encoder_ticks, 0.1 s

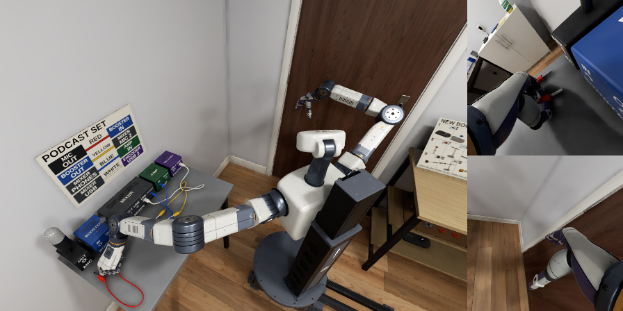R joints -10 127 30 102 112 -64 31, 517 -341 232, 0 0 -100, 100 0 0, 96, tips 15 -12 123, 21 106 124, 4 106 125, -13 107 122, -28 104 102. L joints 21 116 -57 74 -95 70 -81, 200 841 -5, -1 0 -100, 58 -82 0, 1, tips 18 -35 105, 18 -58 107, 7 -43 68, -10 -40 60, -21 -40 54. Torso joints 429. Base. Camera -332 564 939, 66 -33 -68, -45 -89 0
1932,3499,2392,3204,3320,1320,2397,96,15,-12,123,21,106,124,4,106,125,-13,107,122,-28,104,102,2286,3367,1400,2886,970,2841,1131,1,18,-35,105,18,-58,107,7,-43,68,-10,-40,60,-21,-40,54,429,0,0,2048

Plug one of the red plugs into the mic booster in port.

1933,3498,2392,3204,3320,1319,2397,96,15,-12,123,21,106,124,4,106,125,-13,107,122,-28,104,102,2286,3370,1403,2886,972,2845,1128,0,20,-50,97,22,-42,97,7,-43,65,-10,-41,57,-21,-40,52,429,0,0,2048
